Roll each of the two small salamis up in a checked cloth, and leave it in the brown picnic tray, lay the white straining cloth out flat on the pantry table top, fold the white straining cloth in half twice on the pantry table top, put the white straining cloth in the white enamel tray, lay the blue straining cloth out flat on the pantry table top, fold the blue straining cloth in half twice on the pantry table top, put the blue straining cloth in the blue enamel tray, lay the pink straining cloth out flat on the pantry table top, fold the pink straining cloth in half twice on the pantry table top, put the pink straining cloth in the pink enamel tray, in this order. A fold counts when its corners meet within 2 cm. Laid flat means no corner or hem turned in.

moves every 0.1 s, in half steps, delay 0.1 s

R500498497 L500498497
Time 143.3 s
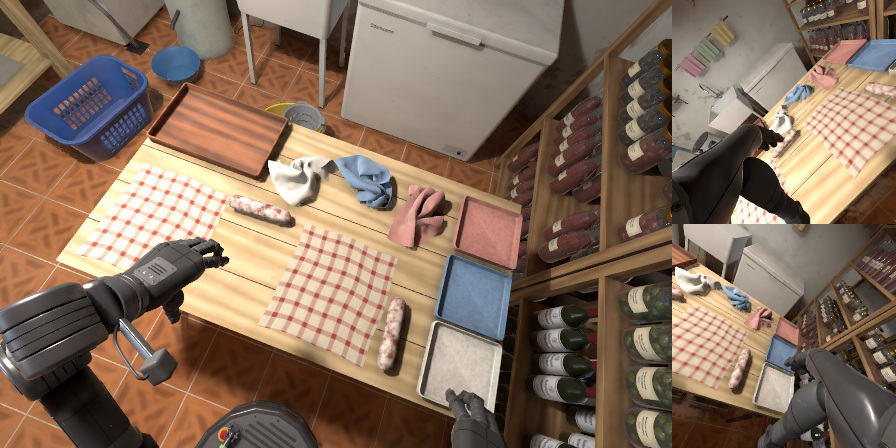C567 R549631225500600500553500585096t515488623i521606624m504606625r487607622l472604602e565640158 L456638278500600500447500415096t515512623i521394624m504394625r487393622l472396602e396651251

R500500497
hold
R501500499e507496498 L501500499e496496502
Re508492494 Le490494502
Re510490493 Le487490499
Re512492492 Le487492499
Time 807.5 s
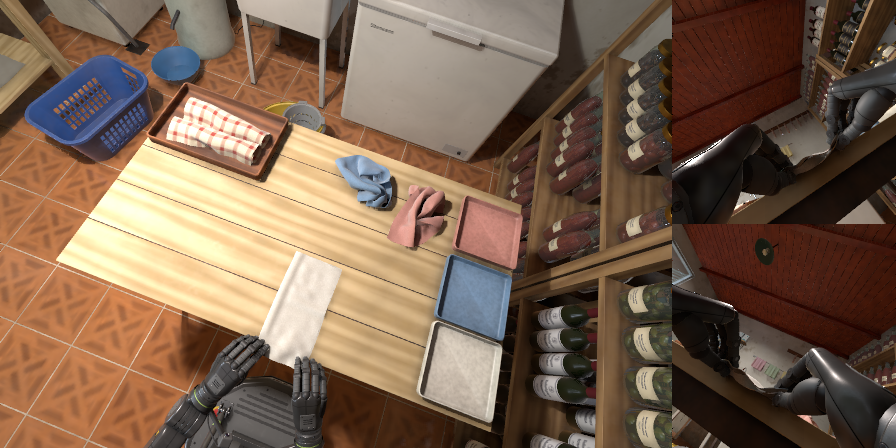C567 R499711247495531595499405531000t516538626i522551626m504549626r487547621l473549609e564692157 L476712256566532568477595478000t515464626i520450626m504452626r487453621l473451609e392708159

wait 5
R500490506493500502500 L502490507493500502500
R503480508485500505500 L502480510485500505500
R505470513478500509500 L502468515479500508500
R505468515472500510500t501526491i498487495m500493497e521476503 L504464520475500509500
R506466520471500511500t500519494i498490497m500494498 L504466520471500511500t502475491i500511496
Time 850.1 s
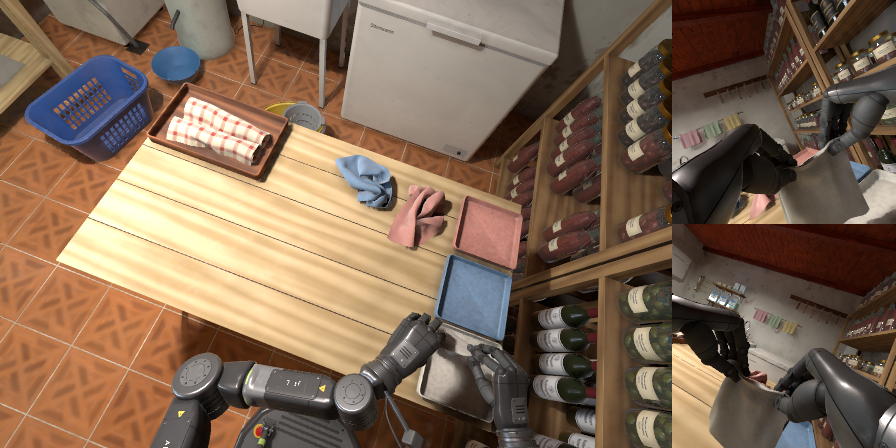C567 R587670253484569571517431571000t515536625i521551626m502549626r487548622l473549609e620676132 L568670262563570533456568442000t518462626i527450626m504450625r487453621l473451609e452682238

Re468546503
Re455560507
Re449562511
Re444564514
Re440562518
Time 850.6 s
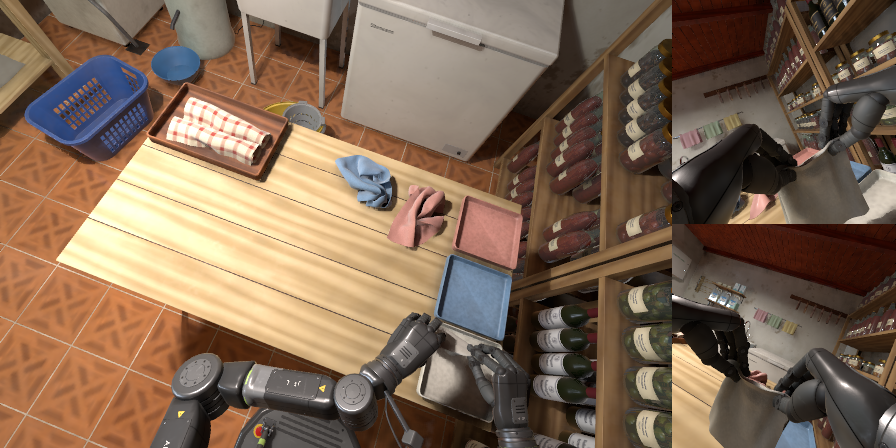C567 R587670253484569571517431571000t515536625i521551626m502549626r487548622l473549609e612687133 L568670262563570533456568442000t518462626i527450626m504450625r487453621l473451609e452682238

Re433560522
Re426556527
Re428548528
hold
hold
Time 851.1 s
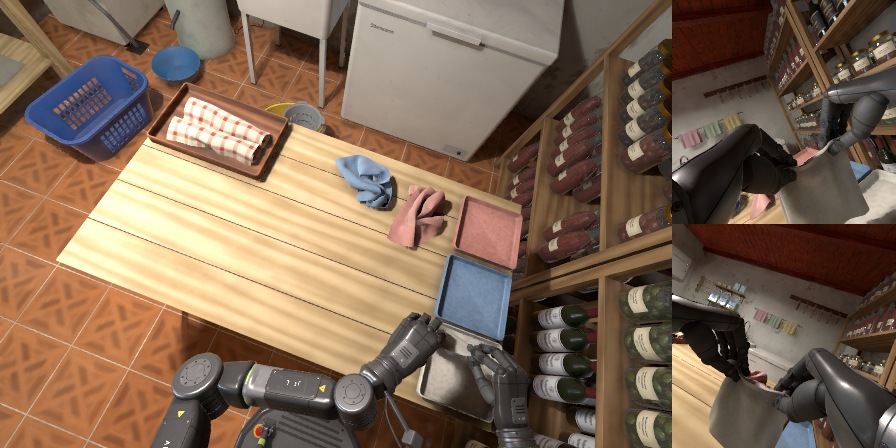C567 R587670253484569571517431571000t515536625i521551626m502549626r487548622l473549609e595701139 L568670262563570533456568442000t518462626i527450626m504450625r487453621l473451609e452682238

R499498499
hold
hold
R508496497 L507498498
R521496495 L518500498
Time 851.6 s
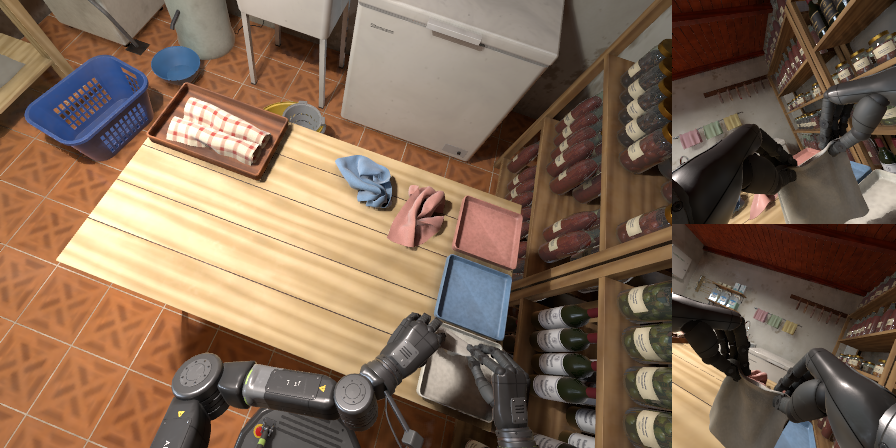C567 R587670253484569571517431571000t515536625i521551626m502549626r487548622l473549609e593702140 L568670262563570533456568442000t518462626i527450626m504450625r487453621l473451609e452682238

R534498493 L531500493
R542500493 L538500491
R545498493 L542498493
R545498493 L542498493
R542498493e522484482 L542498493
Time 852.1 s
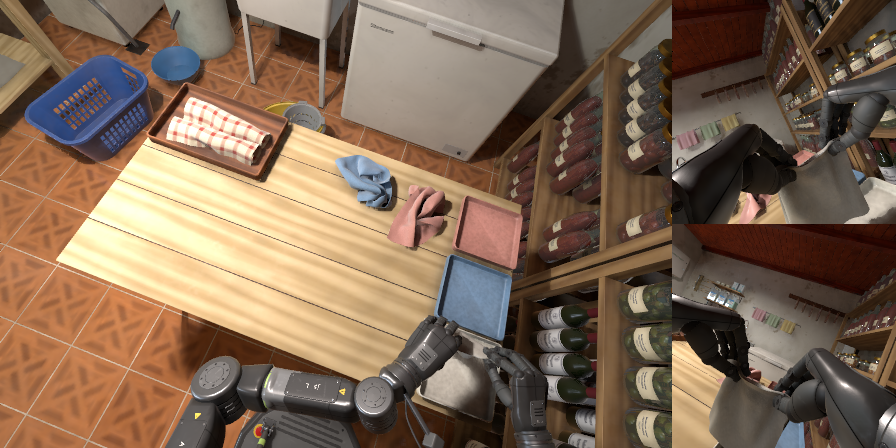C567 R597670251484569571517431571000t515536625i521551626m502549626r487548622l473549609e599699136 L578671260563570533456568442000t518462626i527450626m504450625r487453621l473451609e461682236

R544498491e521484484 L542498493
R544498491 L541498494
R544498491t502519493i499487495m502494497 L539500493e539492493
R534498493t501517494i499488495 L531500493e531492493
R522498496t501519493i499487495 L520498496e521494495
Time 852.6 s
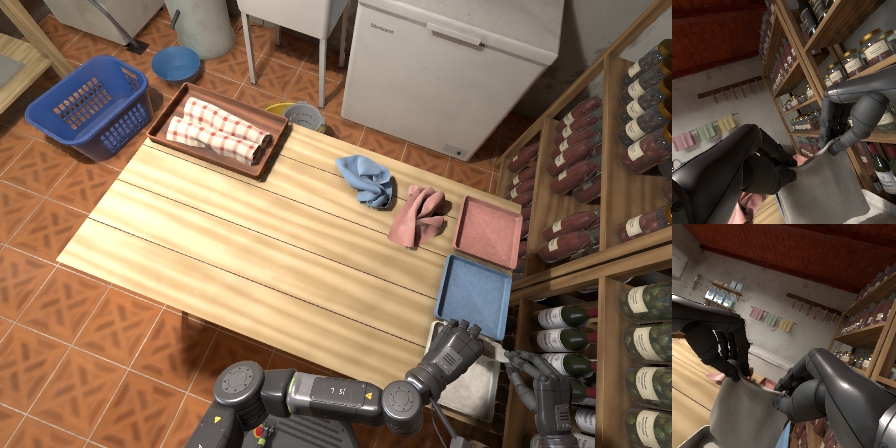C567 R608671249484569571517431571000t515536625i521551626m503549626r487548622l473549609e604694132 L589671258563570533456568442000t518462626i527450626m504450625r487453621l473451609e472681234

R510496498t502522492i498487495m502493496 L507496498e511498497
R501496499t502525490i498486494m502492495 Le504500498
Rt502527489i498485493
hold
Rm500491496
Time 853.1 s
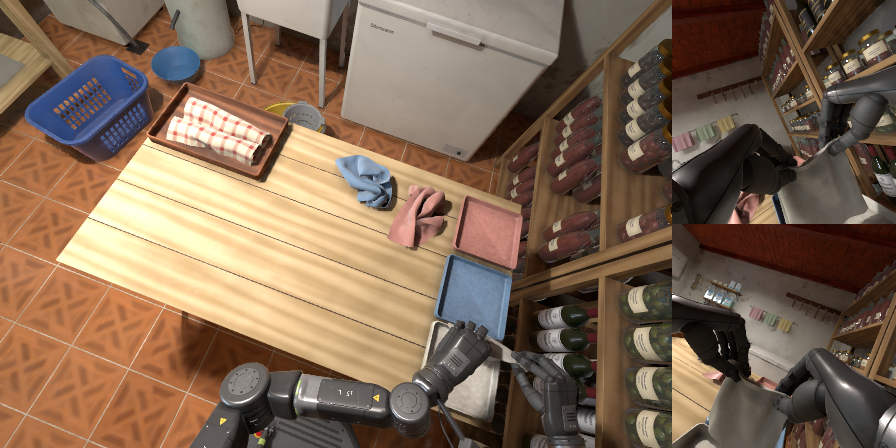C567 R610671249484569571517431571000t516536625i521551626m504549626r487548622l473549609e606693131 L592671258563570533456568442000t518462626i527450626m504450625r487453621l473451609e475680233

Rt501523491i496486494m500492496 Lt500476490i493513494m500506497
Rt500520493i495488495 Lt499479492i493512495m500505497
Rt501522492i497486494 Lt500476490i494514494
Rt502523491i500484493m502492496 Lt501475490i496515494m501506497
Rt502525490i498483493 Lt502473489i496517493
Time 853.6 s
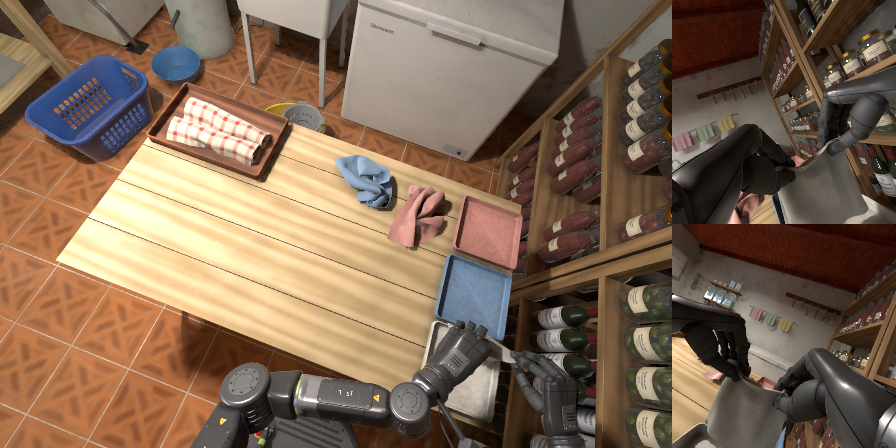C567 R610671249484569571517431571000t517537625i524551626m503549626r487548622l473549609e606693131 L592671258563570533456568442000t517462626i525449626m504450625r487453621l473451609e474680233

Rt501523491i496485494 Lt501474490i494514494
Rt502525490i501482493 Lt501473489i496517493
Rm500491495
hold
Li503518493
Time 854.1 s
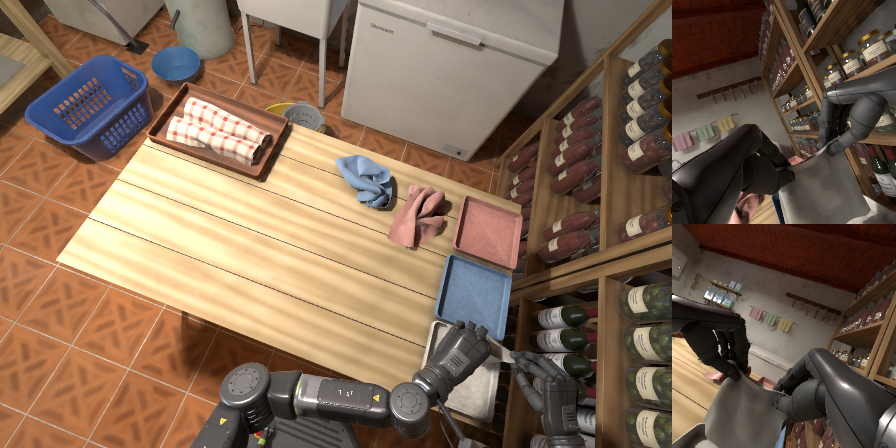C567 R610671249484569571517431571000t517537625i522551626m504549626r487548622l473549609e606693131 L592671258564570533456568442000t515462625i516448626m504451625r487453621l473451609e474680233

hold
hold
hold
hold
hold
